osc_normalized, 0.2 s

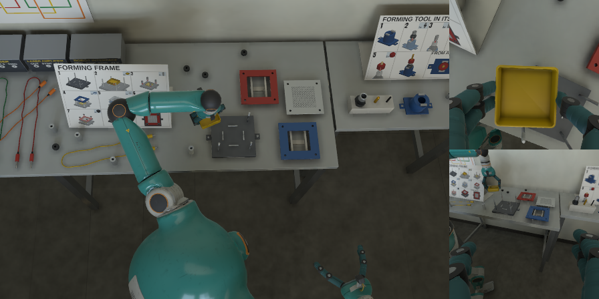R 397 -217 320, 23 87 -45, 97 -23 4, 126, tips 0 -75 146, 12 74 147, -12 74 147. L 330 477 156, 5 18 -98, 99 -14 3, 74, tips 0 49 146, 12 -43 146, -12 -43 147. Base. Camera -39 -117 1784, 21 26 -94, 85 -53 4

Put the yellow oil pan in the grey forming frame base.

[0.000, 0.000, 0.000, 0.000, 0.000, 0.000, -1.00, 0.000, 0.000, 0.000, 0.000, 0.000, 0.000, 0.000, 0.000, 0.000, 0.008, -0.012, -0.010, 0.000, 0.001, -0.007, 0.06, 0.000, 0.000, 0.000, 0.000, 0.000, 0.000, 0.000, 0.000, 0.000, 0.000, 0.000, 0.000]
